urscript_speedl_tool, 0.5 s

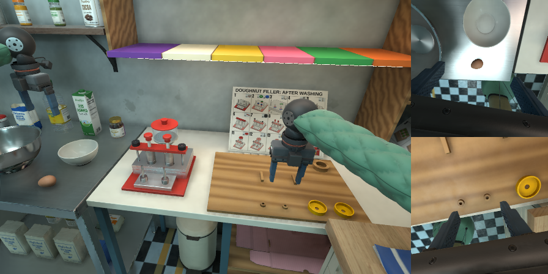R 246 430 514, 0 100 0, 99 0 -12, 67. L -555 281 689, 0 100 0, 95 0 -32, 110. Base. Camera 551, 0 49 87, 100 -1 0

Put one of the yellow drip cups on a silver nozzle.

speedl(in_tool([-0.014, 0.188, 0.075, 0.00, 0.01, 0.01]), a=5) # right
rq_move(97) # right
speedl(in_tool([0.001, 0.001, 0.000, 0.00, 0.00, 0.00]), a=5) # left
rq_move(0) # left
set_base([0.000, 0.000, 0.000])
